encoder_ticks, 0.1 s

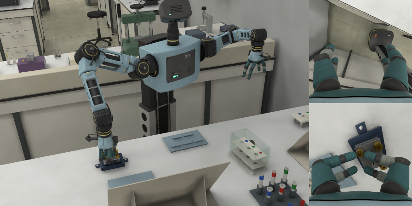R joints 25 124 -67 115 -68 45 31, 248 -538 48, 2 2 -100, -74 67 0, 13, tips 19 -15 109, 19 15 109, -19 14 109, -19 -15 109. L joints 97 110 -77 134 -78 106 -64, 279 402 211, 0 0 -100, 0 -100 0, 112, tips 19 66 131, 19 -66 131, -19 -66 131, -19 66 131. Torso joints 758. Base. Camera 1361 -1052 988, -72 50 -48, 59 81 -4
2336,3463,1283,3353,1274,2564,2396,13,19,-15,109,19,15,109,-19,14,109,-19,-15,109,3151,3296,1171,3573,1162,3250,1316,112,19,66,131,19,-66,131,-19,-66,131,-19,66,131,758,0,0,2048

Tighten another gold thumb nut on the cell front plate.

2337,3461,1281,3351,1277,2564,2395,12,19,-13,109,19,12,109,-19,13,109,-19,-12,109,3151,3296,1171,3573,1161,3250,1316,112,19,66,131,19,-66,131,-19,-66,131,-19,66,131,758,0,0,2048
